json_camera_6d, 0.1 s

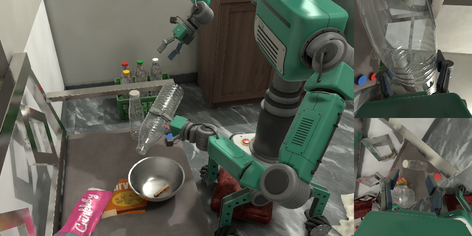R -47 -268 1369, -68 68 27, 56 24 80, 62. L -79 7 1227, -83 -27 48, -20 -66 -72, 87. Camera 988, 0 -79 -61
{"right": {"position": [-0.047, -0.268, 1.369], "rotation": [-0.481, -0.691, 0.540, 0.556, 0.236, 0.797], "gripper": 0.062}, "left": {"position": [-0.079, 0.007, 1.227], "rotation": [-0.517, 0.699, -0.493, -0.204, -0.660, -0.723], "gripper": 0.087}}

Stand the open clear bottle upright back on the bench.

{"right": {"position": [-0.047, -0.268, 1.369], "rotation": [-0.482, -0.690, 0.540, 0.556, 0.236, 0.797], "gripper": 0.062}, "left": {"position": [-0.080, 0.000, 1.236], "rotation": [-0.561, 0.570, -0.601, -0.123, -0.775, -0.620], "gripper": 0.086}}
